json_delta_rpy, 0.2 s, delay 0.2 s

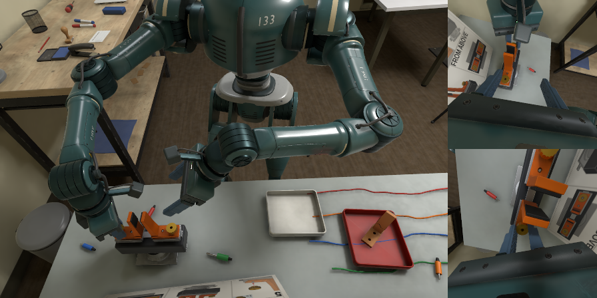R 614 -191 935, 0 0 -100, 71 70 0, 23. L 535 -65 1021, 19 -68 -71, -96 -27 0, 80. Base. Camera 780 152 1502, -61 -22 -76, -27 96 -7

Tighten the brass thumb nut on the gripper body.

{"right": {"position": {"x": 0.0, "y": -0.1, "z": 0.0}, "rotation": {"roll": 0.5, "pitch": -0.1, "yaw": -24.2}, "grip": 0.00}}
